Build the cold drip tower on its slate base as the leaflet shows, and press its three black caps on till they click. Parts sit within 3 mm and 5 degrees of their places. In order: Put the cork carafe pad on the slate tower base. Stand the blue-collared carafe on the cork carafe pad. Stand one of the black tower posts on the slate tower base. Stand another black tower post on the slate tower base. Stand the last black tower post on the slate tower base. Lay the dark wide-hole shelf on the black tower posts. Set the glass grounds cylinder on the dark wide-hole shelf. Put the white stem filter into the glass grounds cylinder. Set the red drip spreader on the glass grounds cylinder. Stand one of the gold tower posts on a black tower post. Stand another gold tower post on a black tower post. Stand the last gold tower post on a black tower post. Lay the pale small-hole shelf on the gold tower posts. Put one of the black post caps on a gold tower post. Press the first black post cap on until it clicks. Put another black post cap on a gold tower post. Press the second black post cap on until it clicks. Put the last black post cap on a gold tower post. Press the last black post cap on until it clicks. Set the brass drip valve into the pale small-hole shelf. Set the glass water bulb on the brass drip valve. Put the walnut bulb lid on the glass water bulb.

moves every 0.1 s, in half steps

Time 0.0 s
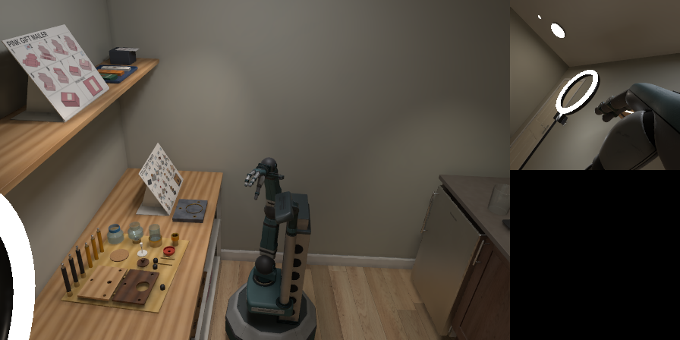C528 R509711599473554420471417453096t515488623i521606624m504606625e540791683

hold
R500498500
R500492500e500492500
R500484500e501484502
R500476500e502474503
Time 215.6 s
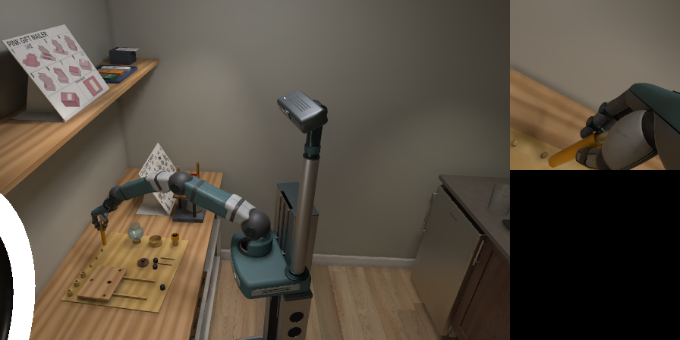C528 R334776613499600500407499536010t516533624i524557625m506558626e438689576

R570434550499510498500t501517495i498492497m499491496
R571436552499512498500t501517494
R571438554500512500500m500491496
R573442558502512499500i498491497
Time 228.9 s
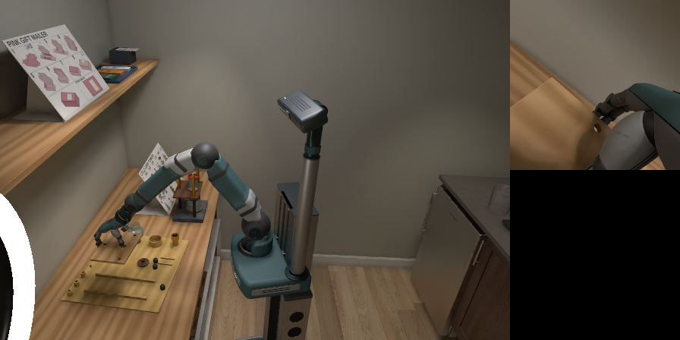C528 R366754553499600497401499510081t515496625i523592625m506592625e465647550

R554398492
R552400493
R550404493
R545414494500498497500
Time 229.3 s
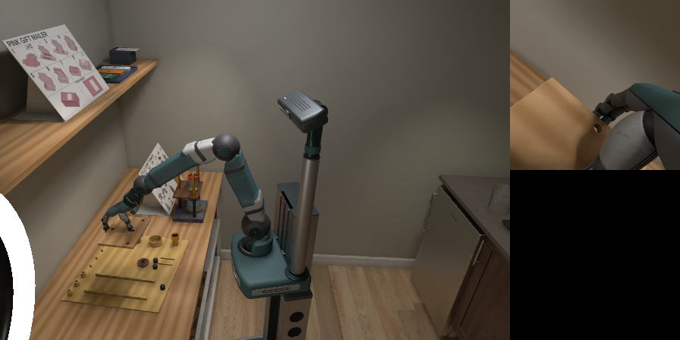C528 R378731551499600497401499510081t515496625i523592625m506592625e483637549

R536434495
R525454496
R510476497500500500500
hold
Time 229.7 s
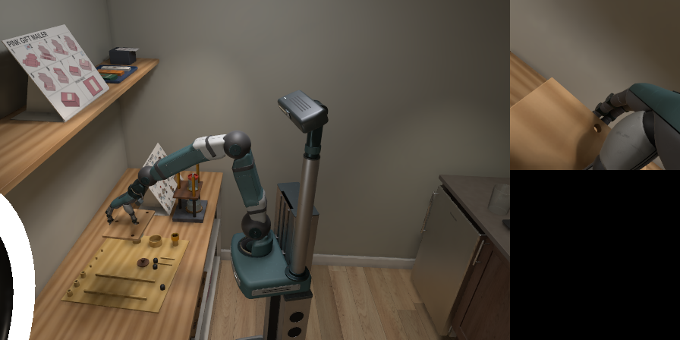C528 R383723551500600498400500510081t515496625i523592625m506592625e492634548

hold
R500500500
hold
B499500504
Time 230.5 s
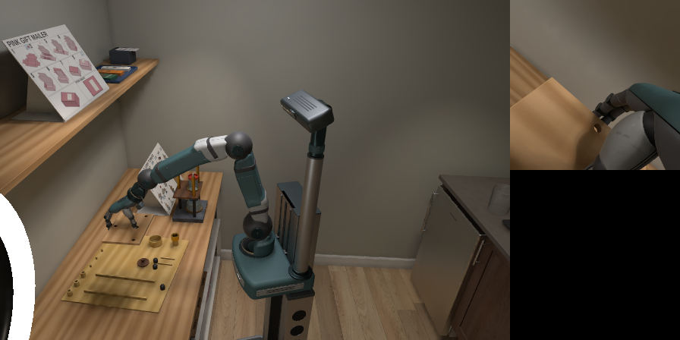C528 R385723542500600497400500503081t515496625i523592625m506592625e494634547

B492500544
R502500499 B490500550
B489499557
B488499563
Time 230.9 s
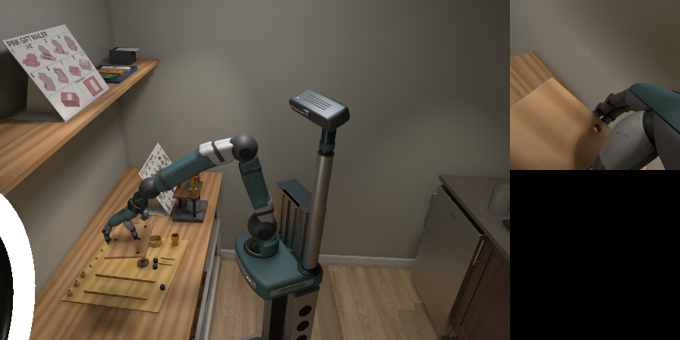C528 R392724521500600497401500488081t515496625i523592625m506592625e499634543

R502498499t501527502m500484499 B487499568
B486499572
B485499577
R500498500 B484499580
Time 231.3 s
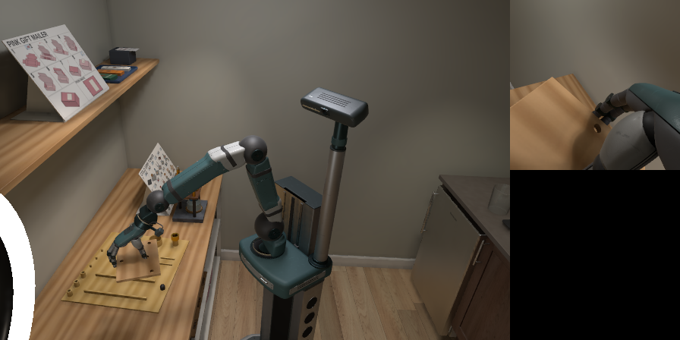C528 R407724494501600497406500466081t515496625i523592625m506592625e506634539

B484499582
B484499583
B484499586
R502498499 B483498586
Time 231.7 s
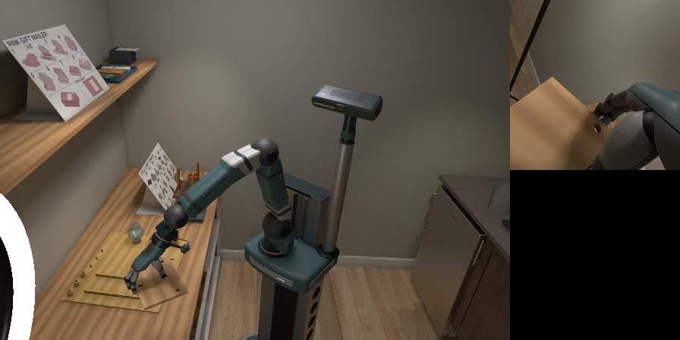C528 R431724468501600498417500444081t515496625i523592625m506592626e516634536

B483498585
R502498499500500500500 B484499583
B485499579
R499500498 B485499578
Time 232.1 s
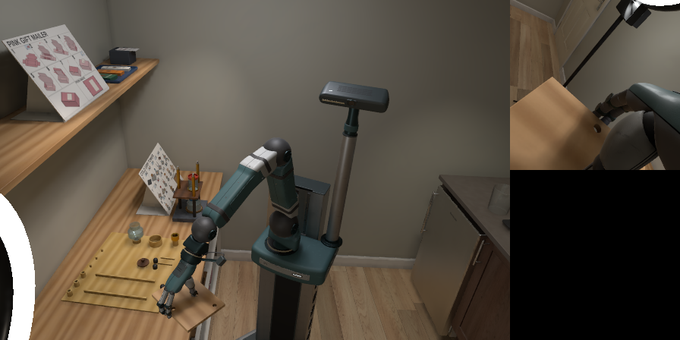C528 R457723451502600498431500428081t515496625i523592625m506592626e526634536

B486499575
B487499570
B487499564
B488499558
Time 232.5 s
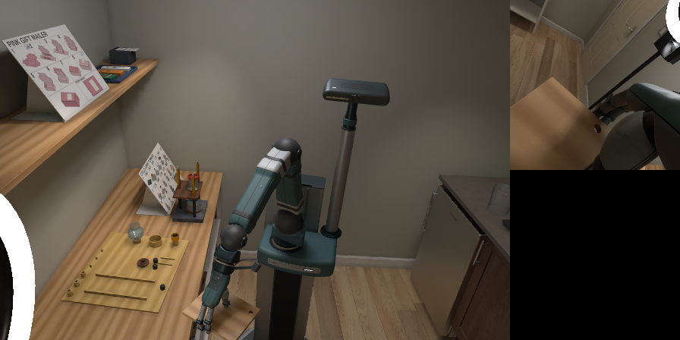C528 R487723440502600499449500414081t515496625i523592625m506592626e535634538

R498498501 B490499552
B492499546
B493499538
R500500500 B494499530
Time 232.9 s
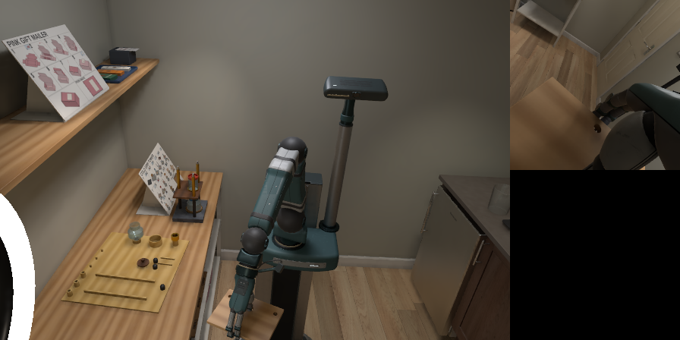C528 R505723437502600499461500408081t515496625i523592625m506592626e540634540

B495499522
B497499514
R497500500 B499499506
B497499501
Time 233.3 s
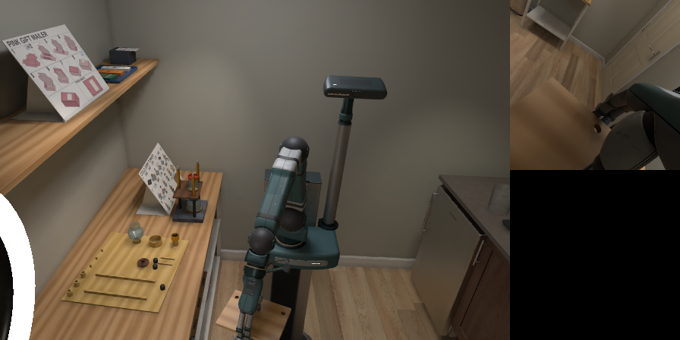C528 R510723437502600499464500407081t515496625i523592625m506592626e542634541

B491499500
Rt501526502 B483499499
B475500498
B468500496
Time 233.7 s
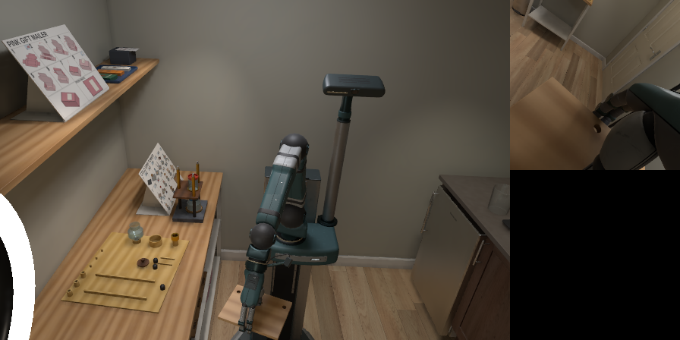C528 R511724444502600499465500406081t516495625i523592625m506591626e542634548

B461500495
B455500496
B449500496
B444500496
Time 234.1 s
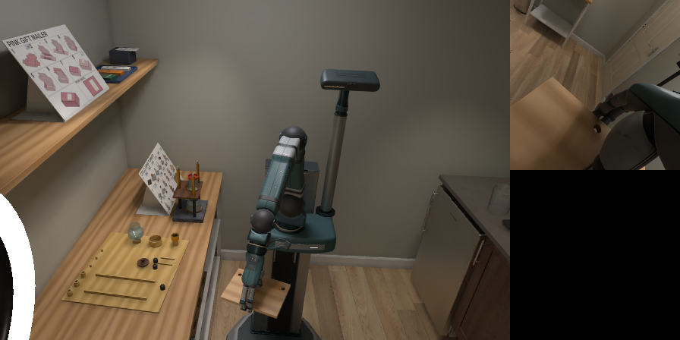C528 R511724464502600499464500407081t516495625i523592625m506591626e543634566

B439500496
R501498502 B435501496
B432501496
B430501497
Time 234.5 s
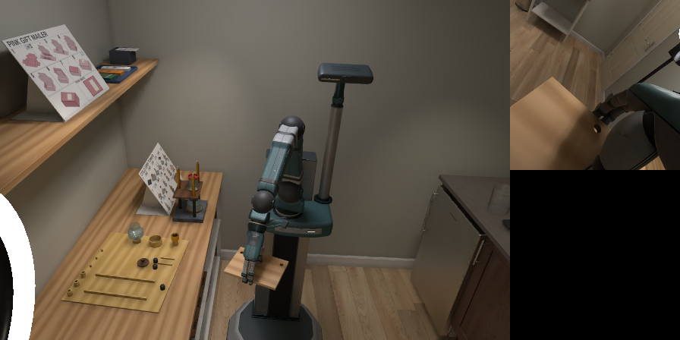C528 R512723493502600499463500407081t516495625i523592625m506591626e544634593

B428501499
B426501499
B426500500
B426500500
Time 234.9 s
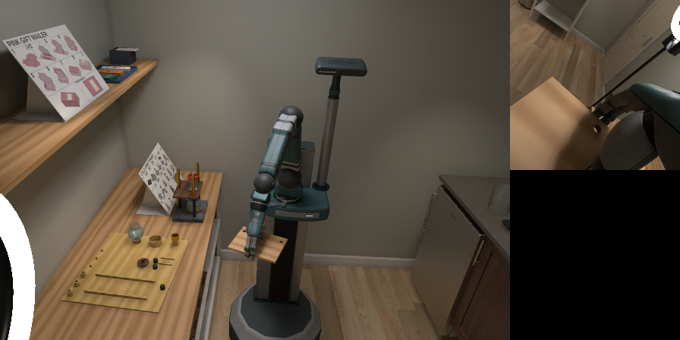C528 R513723524502600499463500407081t516495625i523592625m506591626e546634625

B428500499
B430501498
B434501499
B437500500
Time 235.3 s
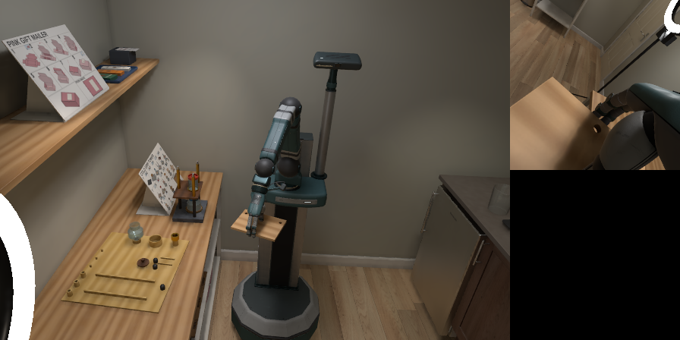C528 R514723554502600499463500407081t516495625i523592625m506591626e547634654

B441500501
Rt499526502m499485499 B445500500
B452500499
B457500499
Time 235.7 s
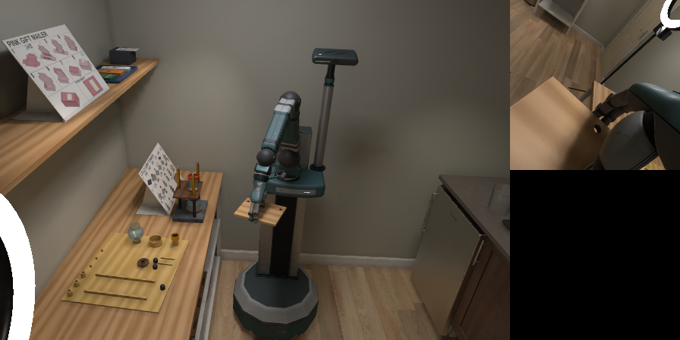C528 R515723576502600499463500407081t515495625i523592625m506592626e549634678

B464500499
B470500499
B478500500
B485500500
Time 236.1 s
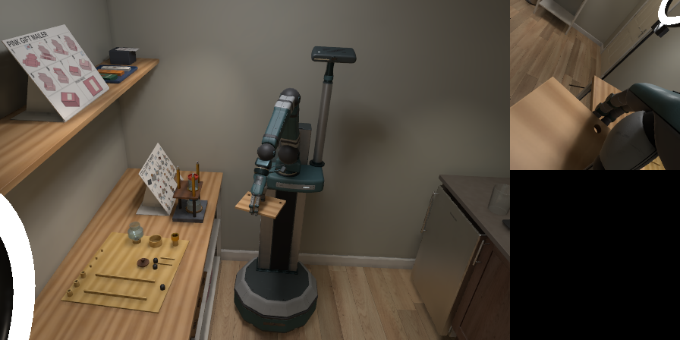C528 R516723588502600499462500407081t515495625i523592625m505592626e550634691

hold
B499500498
B501500491
B501500482
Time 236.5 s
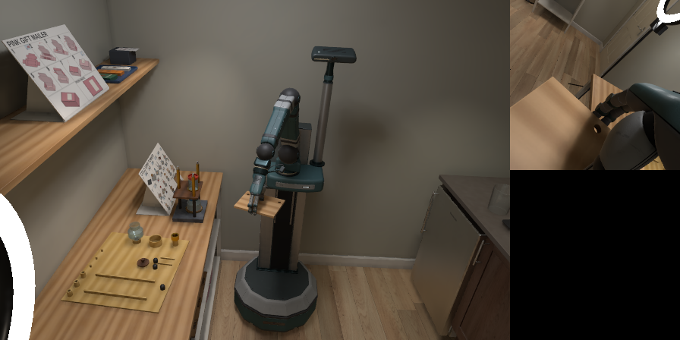C528 R514724589502600499461500408081t515495625i523592625m505592626e549634693

B502500473
R498498501 B502500465
R497500500 B503500456
B504500449
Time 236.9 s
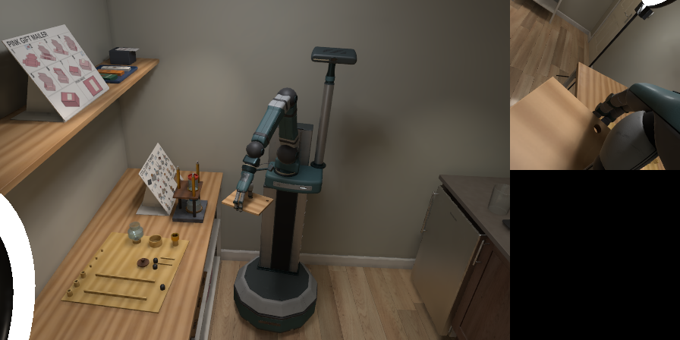C528 R498723594502600499451500413081t515495625i523592625m505592626e546634693

B504500442
B504500436
R498498501 B505500430
B506500426
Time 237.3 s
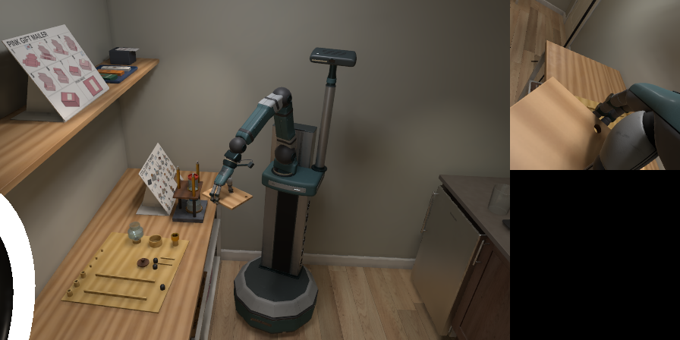C528 R473723606502600498435500424081t515495625i523592625m505592626e539634694

B506500422
B505500419
B505500417
B506500415
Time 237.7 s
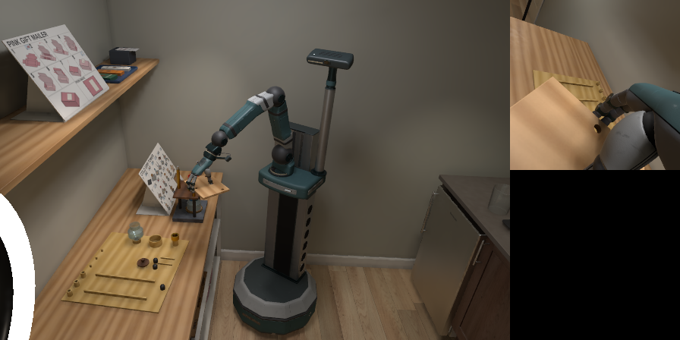C528 R446723627501600498419500442081t515495625i523592625m505592626e532634697

B506500414
B506500416
R500498503500502500500 B506500417
B506500420
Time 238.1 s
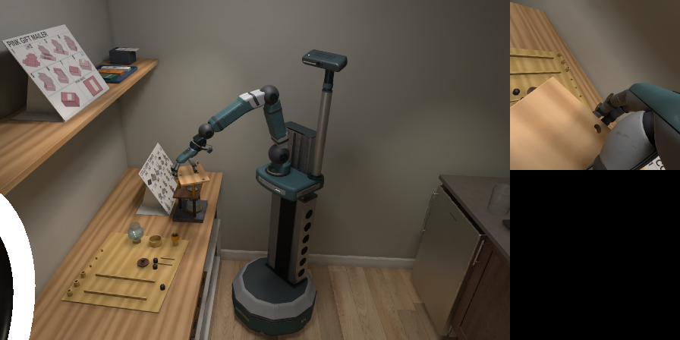C528 R427723652501600498408500461081t515495625i523592625m505592626e525634701

B505500424
B505500429
B505500433
Rt501525502i499484501m500485498 B505500439
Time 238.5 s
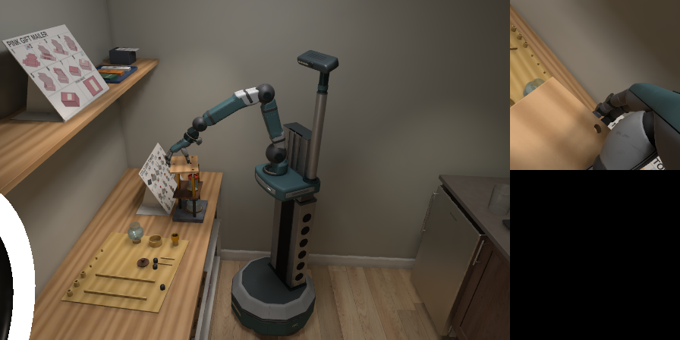C528 R414723679500600497402500482081t515495625i523592625m505592626e520634707

R500500500 B504500447
R502500499 B503500454
R502498499 B503500461
B502500470
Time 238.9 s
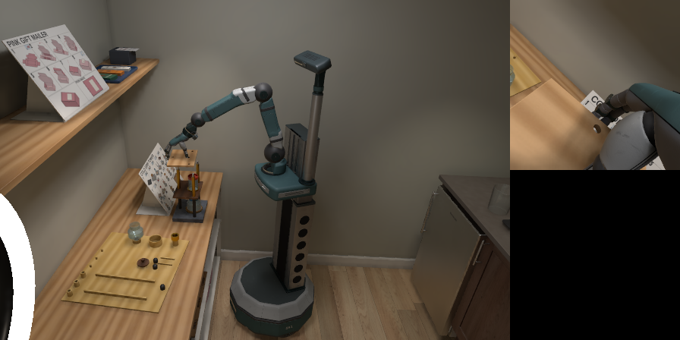C528 R408723700500600497400500497081t515495625i523591626m506591626e517634711

R499498498502500499500 B502500479
B501500488
R502498499500500500500
hold
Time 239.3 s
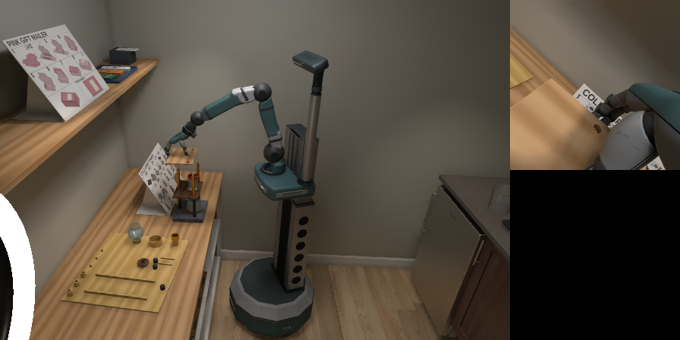C528 R407723704500600497400500500081t515495625i523591626m506591626e516634712

hold
hold
R509510498
R520522497
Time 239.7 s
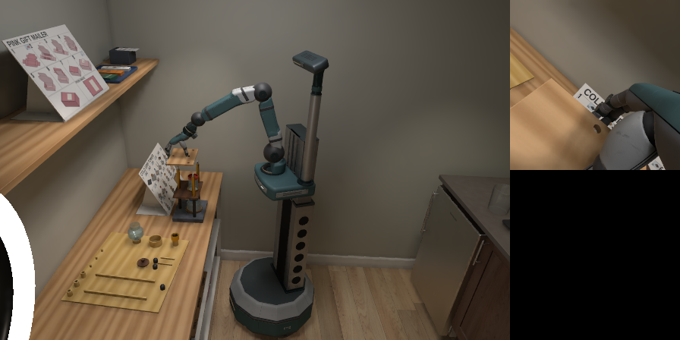C528 R408725704500600497400500500081t515495625i523591626m506591626e517634712

R528532497
R525538496
R516534498
R507526500500500500500
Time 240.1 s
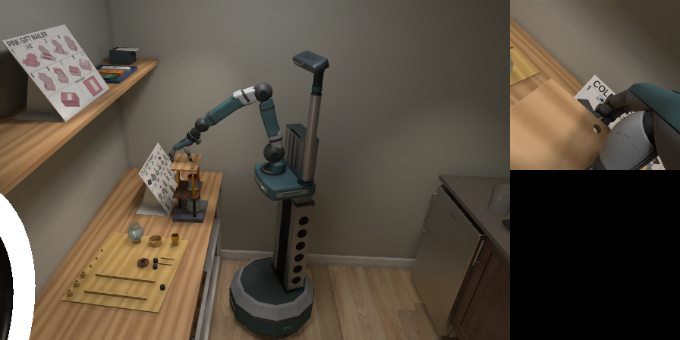C528 R413732703500600497400500500081t515495625i523591626m506591626e517634712

R503514500
hold
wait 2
R500500500500502500500
R500506500498502501500
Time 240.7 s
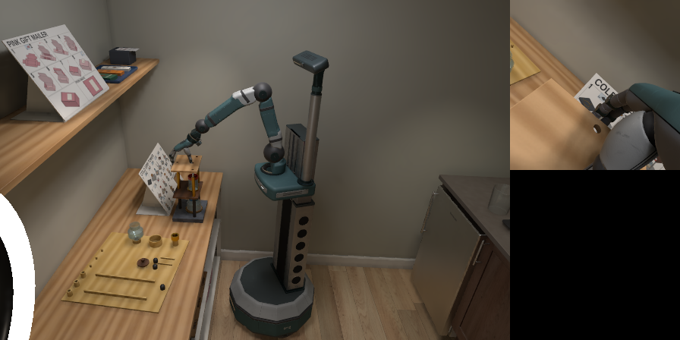C528 R413734703500600497400500500081t515495625i523591626m506591626e517634712

R500510500
R500510500500500503500
R500510500t499525502m501486499
R503510500500500500500
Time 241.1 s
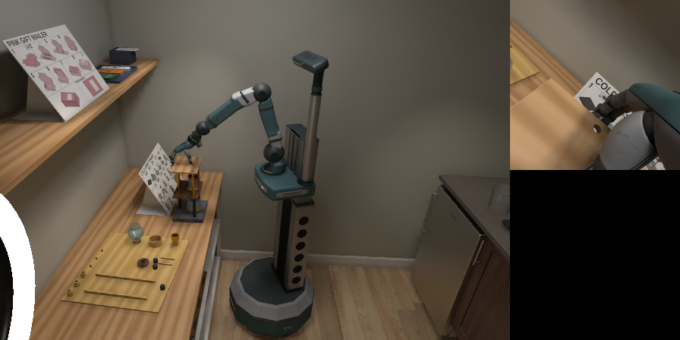C528 R413736703498600496400498501081t515495625i523591626m506591626e516635712

R500510500
R500510500
R500510500
R500510500
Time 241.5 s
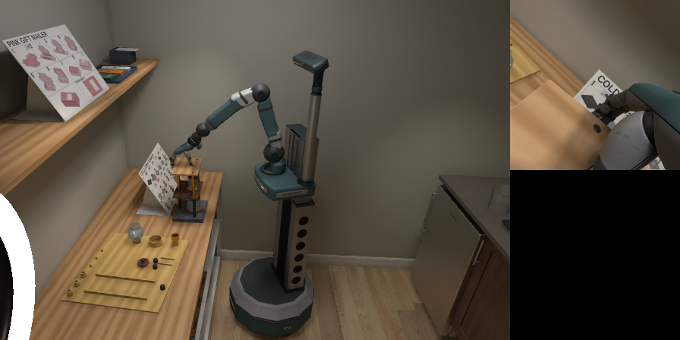C528 R413738703498600496400498501081t514495625i524591626m507592626e514635712

R500510500
R500512500
R500512500t502525502m499485498
R500510500
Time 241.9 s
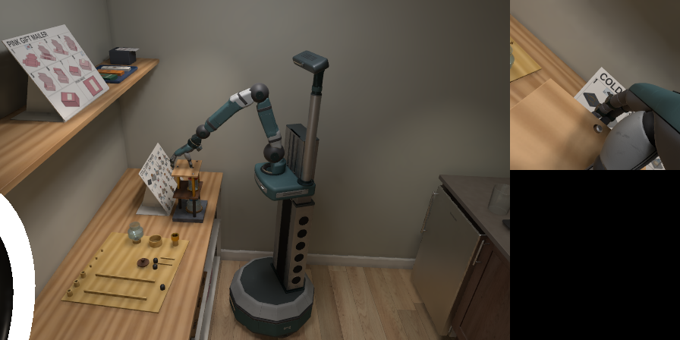C528 R413741703498600496400498501081t514495625i524591626m506592626e512635712

R500508500
hold
hold
hold
R500502500t501522502i499487500m500488499
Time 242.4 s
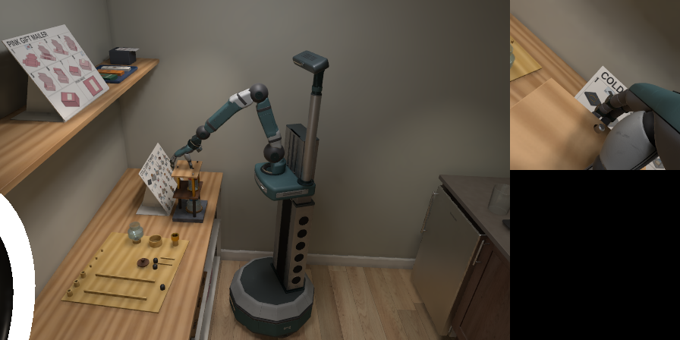C528 R413742703498600496400498501081t515495625i523591626m506591626e512636712

Rt500509502i500495501m500495500
Rt500499500i500501500m500501500
Rt500498500i500503500m500503500
Rt500498500i500503500m500503500
hold
R498500501
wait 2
R500478500
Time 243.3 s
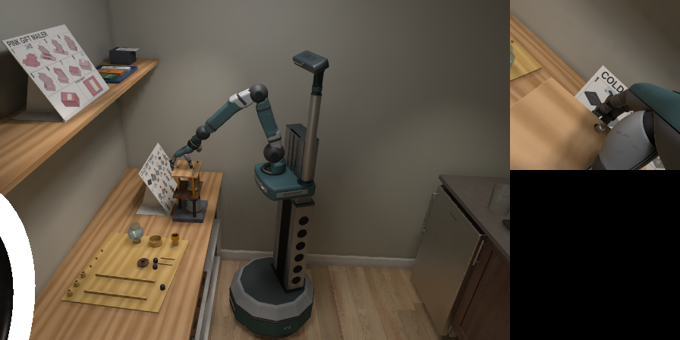C528 R413742703498600496400498501089t515491624i524595626m506595626e512636712

R502456496t500507500i500498499m500495499
R512440476500494500500t500513500i500492499m500489499
R523434450502486499500t500512500i500491499m500488500
R532438429502480499500t500512500i500489500m501488500
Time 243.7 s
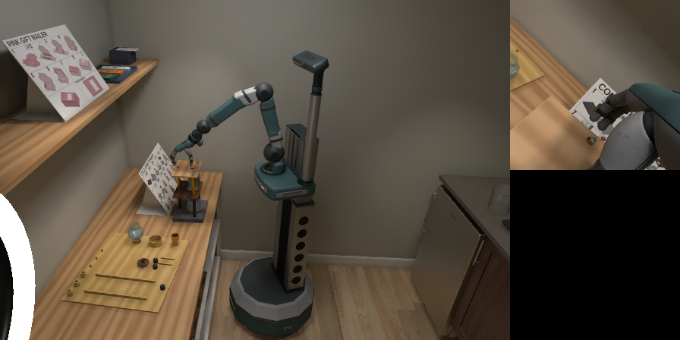C528 R414733700498600496400498498073t515501624i523589625m506587625e520634712

R538450417502478499500t500512500i500488500m501488500
R540486413502476499500t500512500i500488500m500495500
R540524410502476499500t500511500i500495500m500495500
R535556414500478500500t500504500m500499500
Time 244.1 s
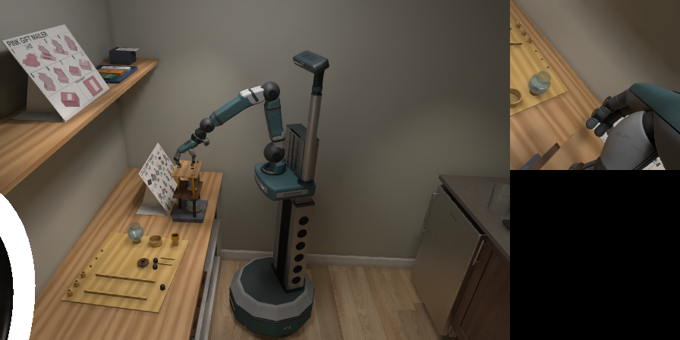C528 R422726684499600498402499481046t515515624i523575625m507575625e526633711

R534572419500480500500t500505499i500496499m500494499
R533578428502480499500t500503500i500497500m500498500
R533582430502480499500t500507499i500496499m500496499
R528586434500482500500t501517497i499492499m499492498
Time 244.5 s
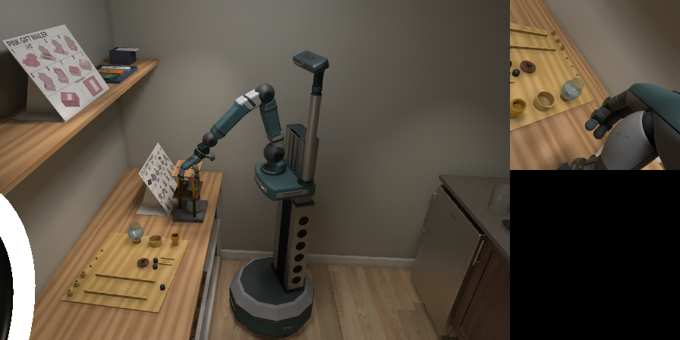C528 R429743667500600499407500464035t515522624i523572625m507571625e518634706

R529590438500484500500t500499500i500501500m500502500
R525592444500486500500m500504501
R525592446500486500500
R523588450500488500500t500497501
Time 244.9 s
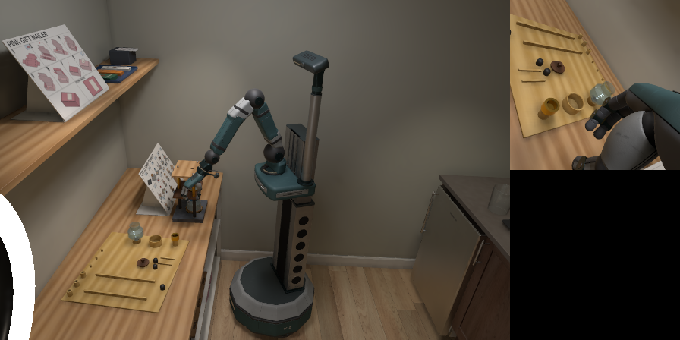C528 R434762655500600500411500454035t515522624i523572625m506572625e505640697

R520578457500488500500
R516558468500492500500
R512538479500494500500
R507518490
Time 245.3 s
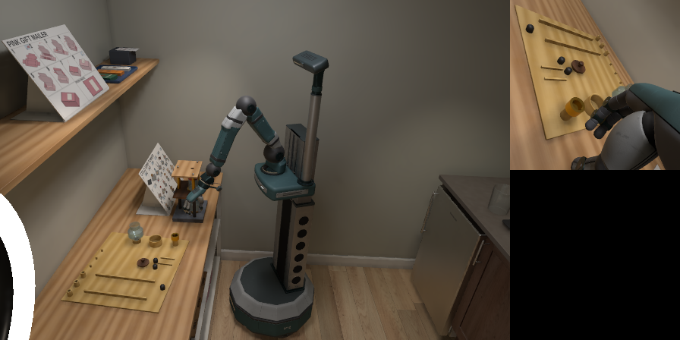C528 R438775648501600500414501448036t515521625i523572625m506572625e497646689

hold
hold
R500500497
B499500505
